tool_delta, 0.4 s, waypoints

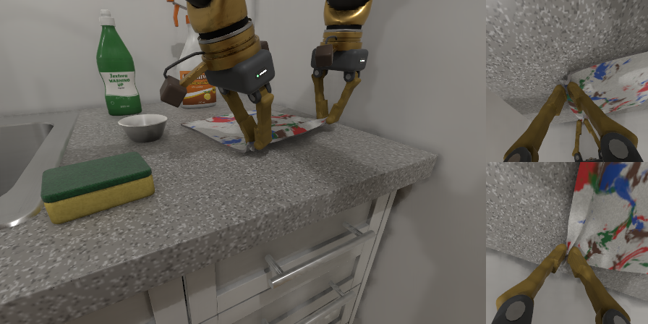R 172 115 468, 0 100 5, -64 -3 77, 4. L 23 116 337, 29 92 27, -63 -3 77, 4. Camera 1056, 0 42 91, 100 -1 0

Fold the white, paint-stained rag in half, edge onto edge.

R533426441503502513496 L503447439505515511501
